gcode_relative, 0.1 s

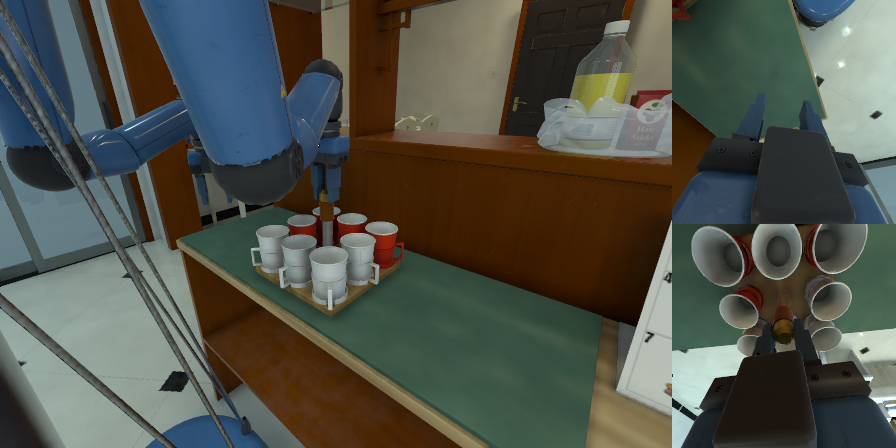R 449 1 201, 0 0 -100, 7 -100 0, 29. L 345 302 157, 1 0 -100, -81 58 -1, 50. Base. Camera -3 -444 393, 68 63 -38, 67 -74 -2

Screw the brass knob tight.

T1 G91 G1 X0.0 Y0.0 Z0.0 A-0.1 B-0.1 C-12.8 S26.2
